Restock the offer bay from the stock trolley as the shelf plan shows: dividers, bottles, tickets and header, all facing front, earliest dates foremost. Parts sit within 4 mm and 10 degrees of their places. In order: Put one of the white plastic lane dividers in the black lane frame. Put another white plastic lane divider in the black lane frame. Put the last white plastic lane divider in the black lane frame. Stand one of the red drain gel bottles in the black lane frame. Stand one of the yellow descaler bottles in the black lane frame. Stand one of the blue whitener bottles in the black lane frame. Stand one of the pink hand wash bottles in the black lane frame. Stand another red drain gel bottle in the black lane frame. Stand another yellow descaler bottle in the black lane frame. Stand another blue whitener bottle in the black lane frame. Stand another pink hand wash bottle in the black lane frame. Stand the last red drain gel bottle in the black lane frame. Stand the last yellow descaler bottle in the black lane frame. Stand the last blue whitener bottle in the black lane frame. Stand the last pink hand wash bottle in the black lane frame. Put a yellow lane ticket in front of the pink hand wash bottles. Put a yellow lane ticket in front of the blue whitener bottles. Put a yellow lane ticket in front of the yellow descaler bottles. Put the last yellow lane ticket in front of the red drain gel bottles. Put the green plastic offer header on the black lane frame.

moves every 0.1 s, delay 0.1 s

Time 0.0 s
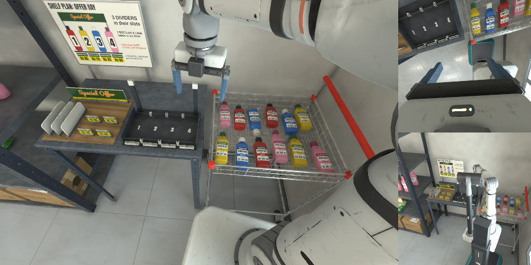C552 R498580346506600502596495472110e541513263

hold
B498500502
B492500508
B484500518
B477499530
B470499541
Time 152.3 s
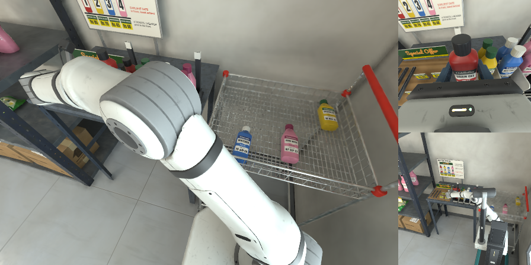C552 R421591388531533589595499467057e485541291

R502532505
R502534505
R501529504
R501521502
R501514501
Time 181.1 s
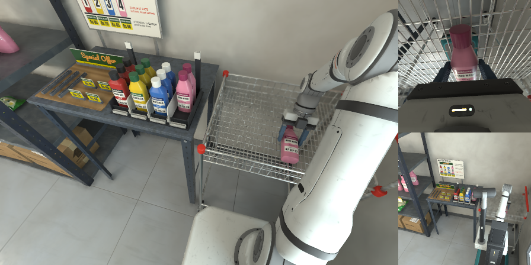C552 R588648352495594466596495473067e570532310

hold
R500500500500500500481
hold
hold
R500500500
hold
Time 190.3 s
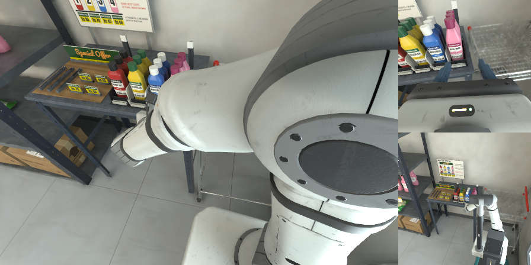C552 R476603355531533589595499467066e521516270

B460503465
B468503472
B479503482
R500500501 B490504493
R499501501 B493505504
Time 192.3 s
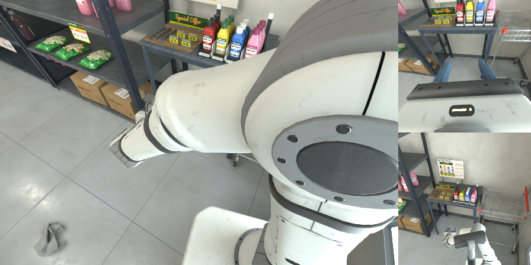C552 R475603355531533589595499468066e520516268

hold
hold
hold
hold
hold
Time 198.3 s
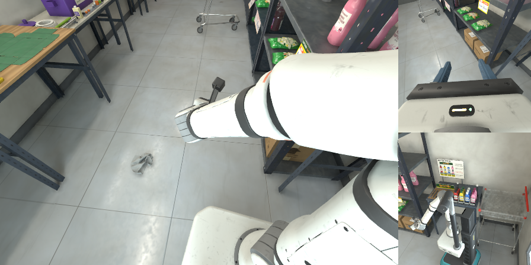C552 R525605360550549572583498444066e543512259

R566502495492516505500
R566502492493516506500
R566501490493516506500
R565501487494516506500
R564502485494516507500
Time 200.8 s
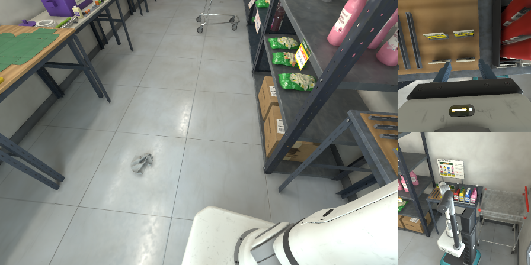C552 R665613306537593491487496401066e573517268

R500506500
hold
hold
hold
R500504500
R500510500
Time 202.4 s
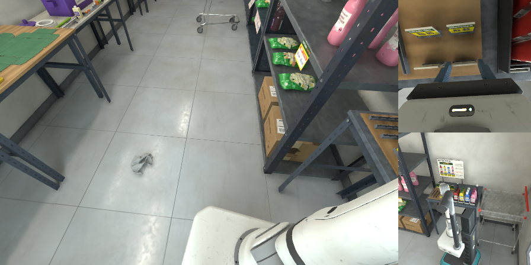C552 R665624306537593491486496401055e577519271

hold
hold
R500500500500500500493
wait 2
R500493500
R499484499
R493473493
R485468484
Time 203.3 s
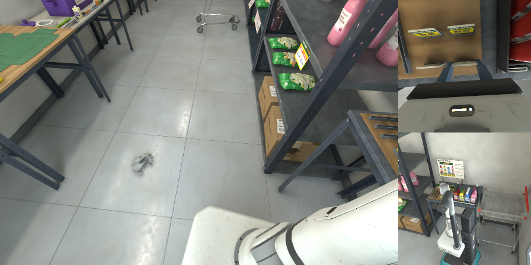C552 R664618305537593491486496401055e573517268

R472475468
R463488454
R466497444
R474499439
R484500436
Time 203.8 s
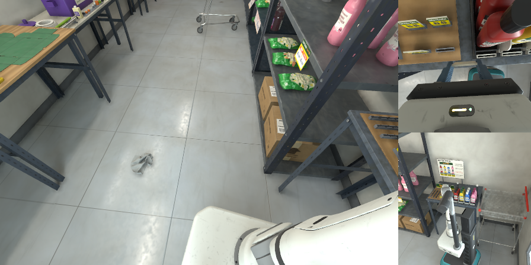C552 R650612285537592492487496401055e553513257

R489500433
R493500432
R494501431
R494501431
R495501432
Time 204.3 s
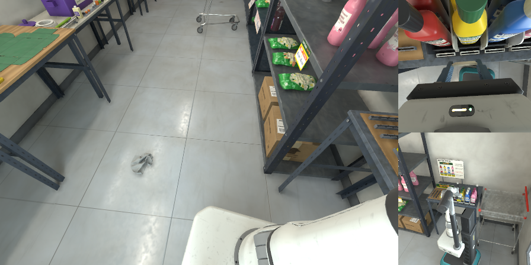C552 R645612251537593492487497401055e545512255

R496500433
R497501434
R499504440
R503507450
R509513468
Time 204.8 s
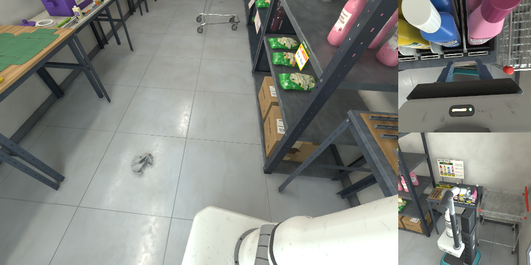C552 R643613218537593492487497401055e552513251

R513516485
R510516496
R505512499
R500506500
R500502500
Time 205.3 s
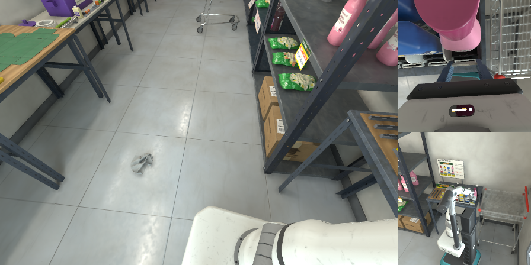C552 R646620212537593491487496401055e560514247

hold
hold
hold
R500501500
R500502500
R500504500
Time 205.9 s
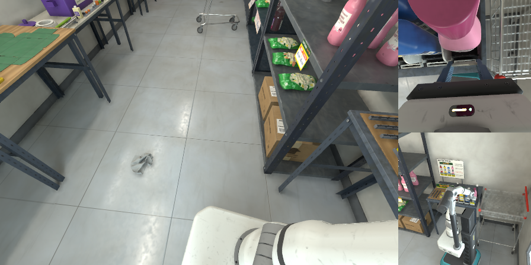C552 R647620212537593491486496401055e560514247

R500505500
R500505500
R500505500
R500506500
R500506500
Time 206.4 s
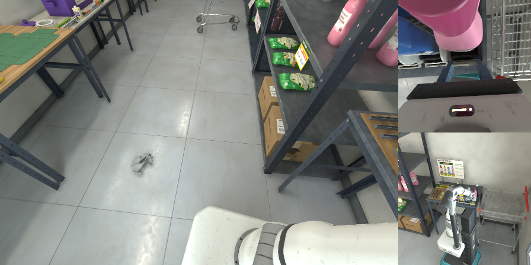C552 R647623212537593491486496401055e562514246

R500504500
hold
hold
R500501500500500500514
R500501500500500500508
hold
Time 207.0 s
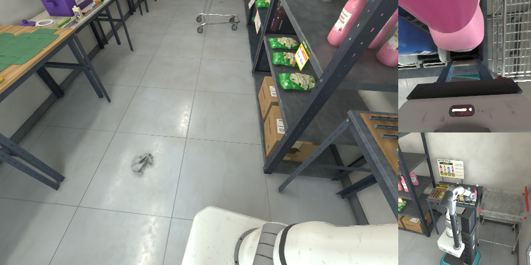C552 R647624212537593491487496401057e562514246

hold
hold
hold
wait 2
R498494498
R495487498
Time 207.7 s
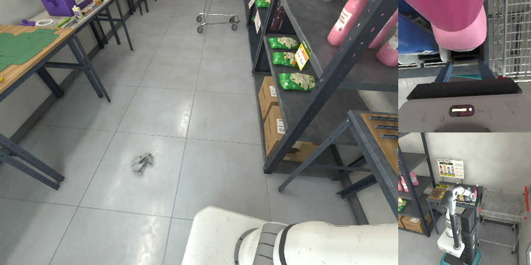C552 R646624213537593491487496401062e562514246

R491476499
R489469504499501500505
R492471524
R497480545
R501490558
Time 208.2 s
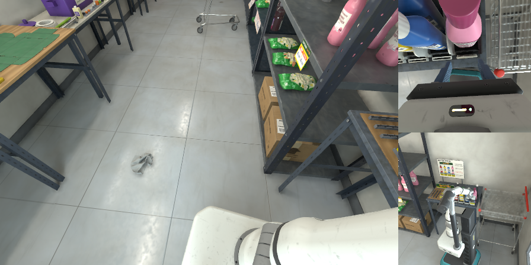C552 R643611222537593491486496401067e549512253

R504496562
R506499563
R506499564
R505499564
R505499564
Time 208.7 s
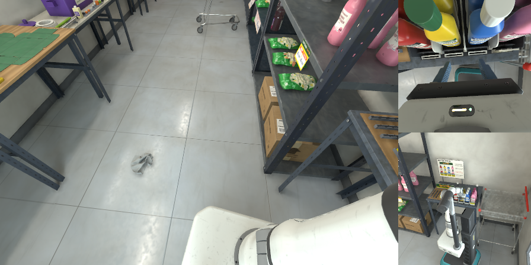C552 R645610254536593490486495401067e545512255

R506499564
R508498563
R516499561501499500500
R526499558
R538500550
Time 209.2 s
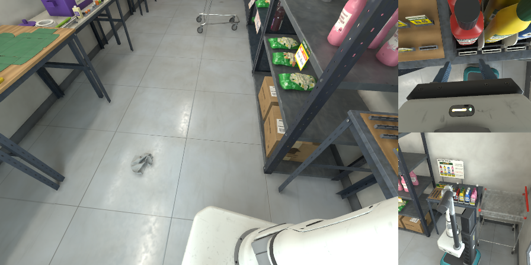C552 R651609283537592490486495401067e555513258

R548499541
R553500531
R553501525
R547503520
R540506516
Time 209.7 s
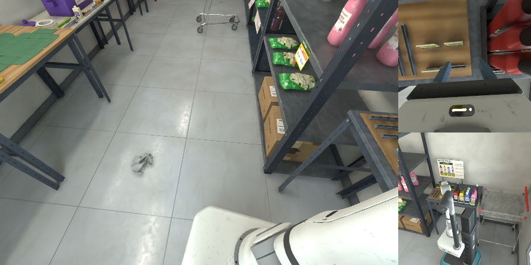C552 R677609301536593491486495401067e579519268

R527511510
R515514506500500499500
R506513502
R501511500
R500506499
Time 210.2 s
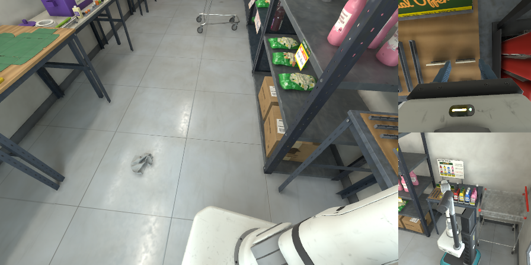C552 R685615304537593491486495401067e588523272

hold
hold
hold
R500504500
R500510500
R500517499
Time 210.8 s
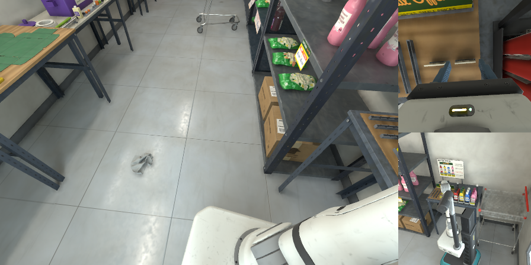C552 R685617304537592491486495401067e588524272

R499520499
R499516499
R500510500
hold
hold
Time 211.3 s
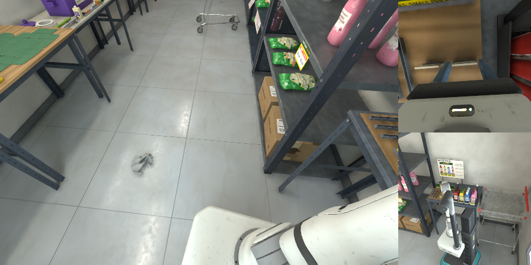C552 R685624304537592491486495401067e591525273

hold
R500500500500500500482
hold
hold
hold
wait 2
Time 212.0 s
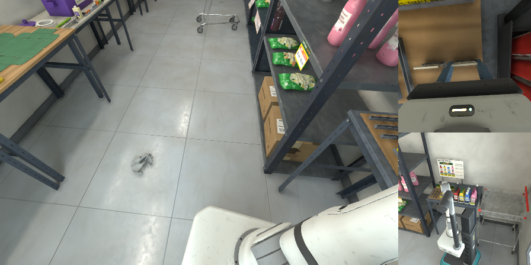C552 R685624304537592491486495401055e591525273

hold
R500500500500500500493
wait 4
R500492500500500500504
R498484500
R489473498
R477468496
R458476492
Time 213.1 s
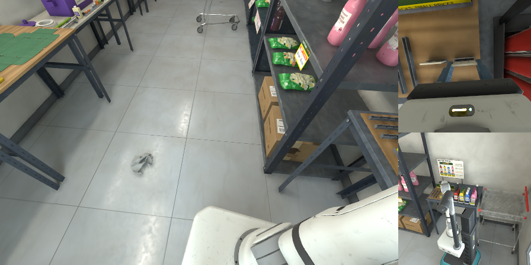C552 R680615303537592491487495401055e584521270

R443489488
R435497483
R436498478
R447499465
R459500452
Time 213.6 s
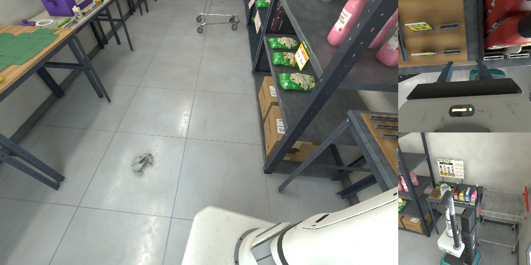C552 R651612293538592491487496401055e557513260

R476501441
R489501435
R497501432
R500500431
R501499432
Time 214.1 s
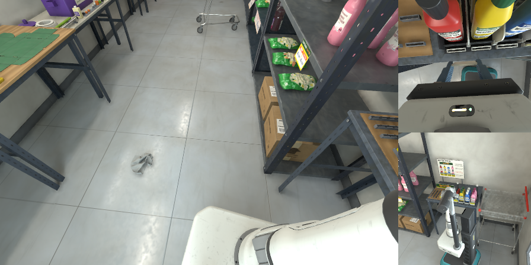C552 R643612261537593492487496401055e544512255

R502501434
R504504440
R508507449
R512512467
R513517484
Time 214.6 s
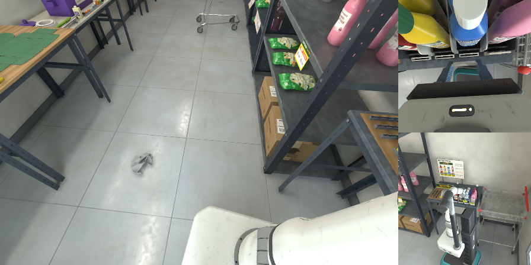C552 R647616233537593491487496401055e550512253

R510516495
R505512498
R501506499
hold
hold
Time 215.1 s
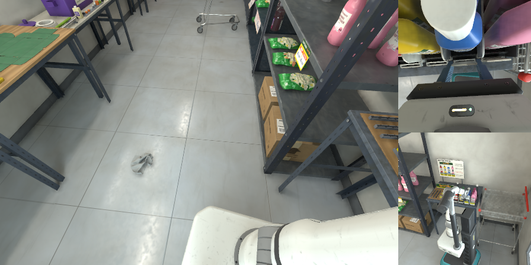C552 R648620232537592491486495401055e556513252

hold
R500500500
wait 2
R500501501
R501503501
R501505501
R501505501
R500505501
R500505500
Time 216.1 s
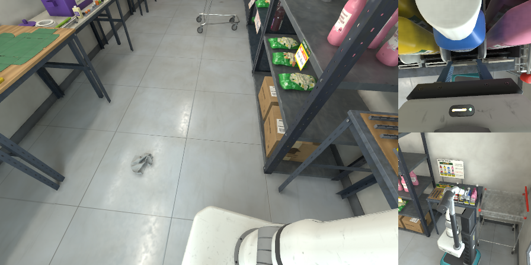C552 R649622233537592491486495401055e558513251

R500506500
R500506500
R500504500
hold
hold
R500501500500500500514
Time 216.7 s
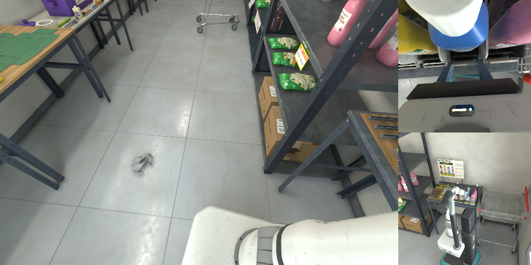C552 R649624233537592491486496401055e559513251

R500501500500500500508
hold
hold
hold
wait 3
R498493500
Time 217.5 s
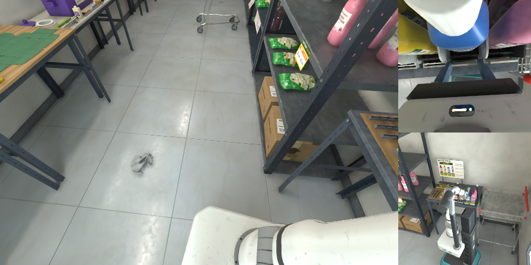C552 R649624233537592491486495401063e559513251

R495484501
R491474505
R490469512500500500504
R495473531
R501482551
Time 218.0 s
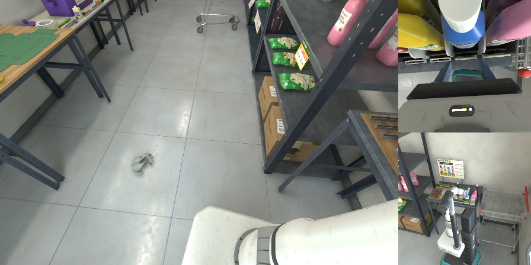C552 R645613236537592491486495401067e548512254

R507491563
R509496567
R511498568
R512499568
R514499568
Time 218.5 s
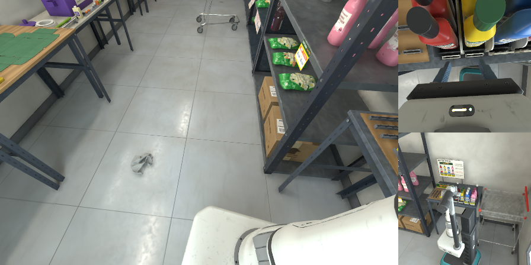C552 R650609269537592490486495401067e550512256

R515499568
R517499568
R519499567
R521499565
R521499562
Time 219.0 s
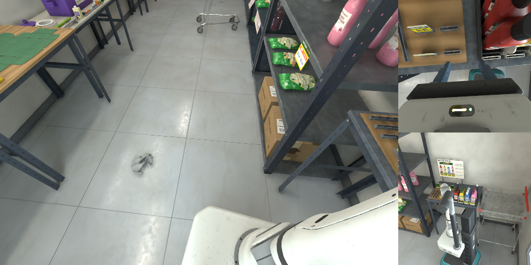C552 R658608303537592490486495401067e566515266

R520501555
R518505546
R513511531
R508516518
R503515508
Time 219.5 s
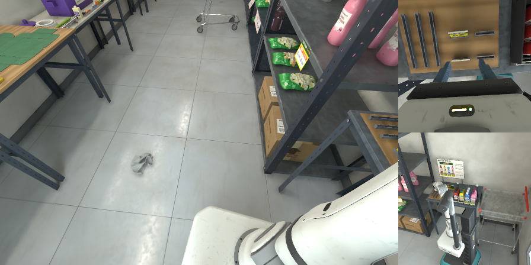C552 R667612327537592490486495401067e578521278

R501512503
hold
R500502500
hold
R500500500
R500501500
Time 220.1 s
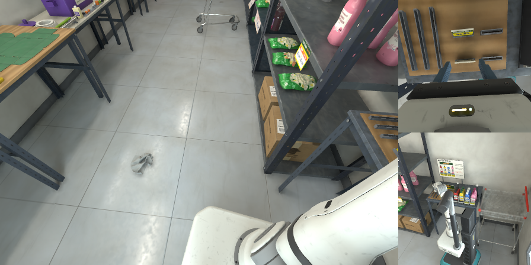C552 R667615328537592491486495401067e580522279

R500505500
R500510500
R501516500
R501519499
R500517499
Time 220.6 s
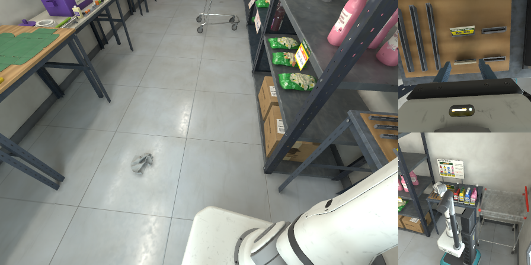C552 R668621328537592491486495401067e582523280

R500511500
hold
R500501500
R500500500500500500482
hold
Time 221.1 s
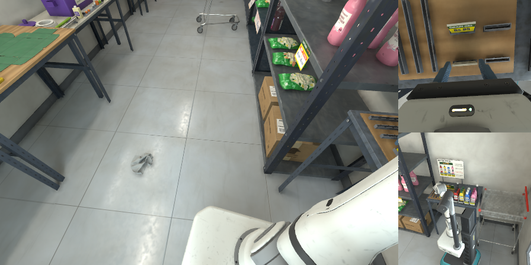C552 R668624328537592491486495401067e583523281

hold
R500500500
hold
hold
R500500500500500500493
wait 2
R500493500500500500504
R500485499
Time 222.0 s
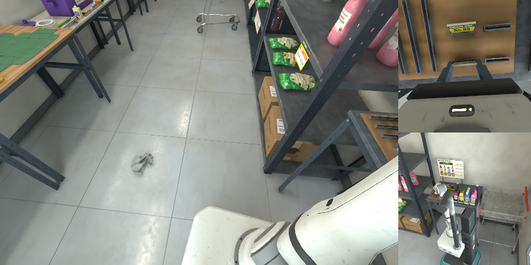C552 R668623328537592491486495401055e583523281

R497474493
R493469485
R485475467
R479486451
R476495441
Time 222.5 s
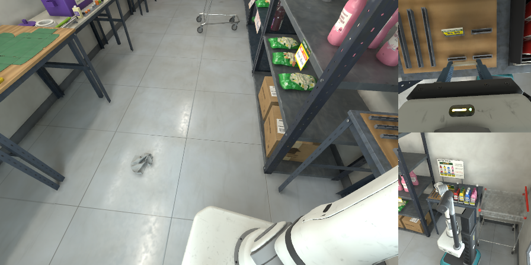C552 R662612315537592491487496401055e572517271

R477499440
R480501440
R483501439
R485500437
R487500437
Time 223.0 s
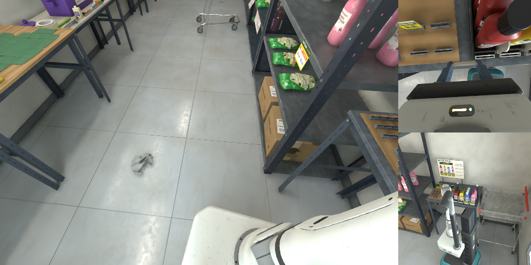C552 R652612283537592491487496401055e555513258

R489501438
R491502441
R496504449
R501508459
R508513475
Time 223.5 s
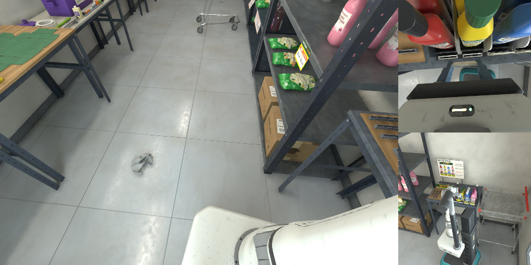C552 R648614256537592491487496401055e549512255

R511516489
R508515497
R503511500
R500505500
hold
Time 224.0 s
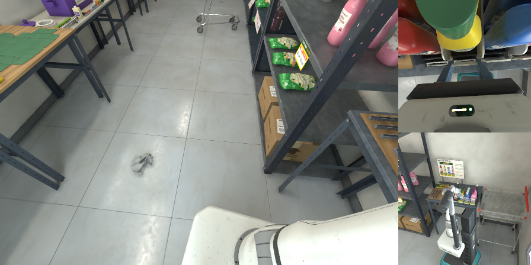C552 R651620253537592491486495401055e556513254

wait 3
R500501500
R500502500
R500504500
R500505500
R500506500
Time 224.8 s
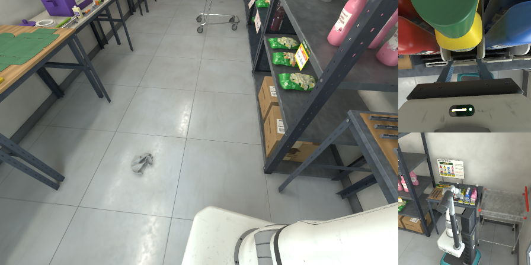C552 R651621253537592491486495401055e557513254

R500505501
R500505501
R500505500
R500505500
hold
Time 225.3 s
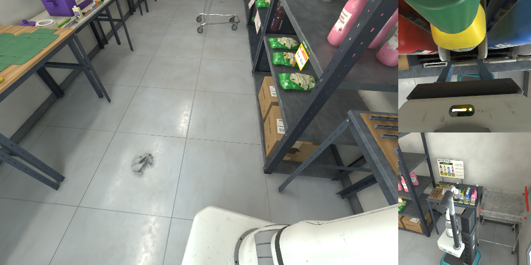C552 R651624253537592491486495401055e559513254

hold
R500500500
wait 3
R500500500500500500514
R500500500500500500508
hold
hold
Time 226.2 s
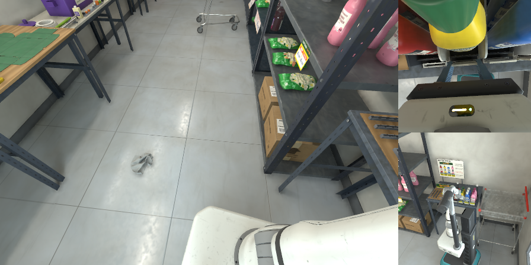C552 R651624253537592491486495401062e559513254

hold
hold
R498494501
R495487501
R491478502
R490472506501500500504
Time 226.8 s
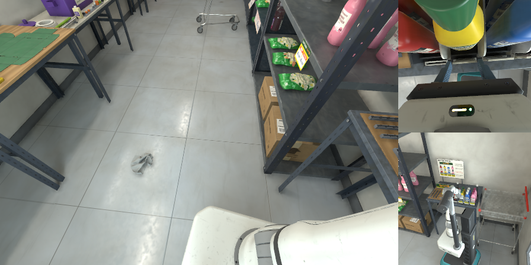C552 R649619253537592491486495401063e554513254

R494473523
R501479541
R508488554
R514493559
R519497559
